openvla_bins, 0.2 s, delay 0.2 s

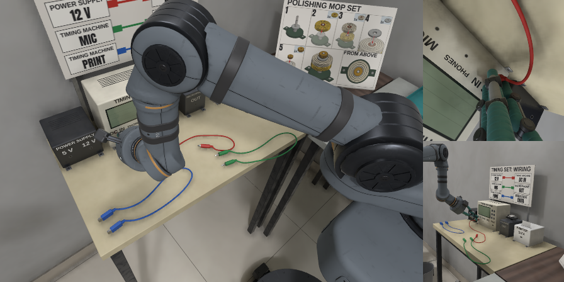R -251 -3 759, -53 -11 84, 31 90 31, 15. Camera 633, 7 -66 -75

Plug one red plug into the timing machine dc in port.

127 127 129 128 128 128 20
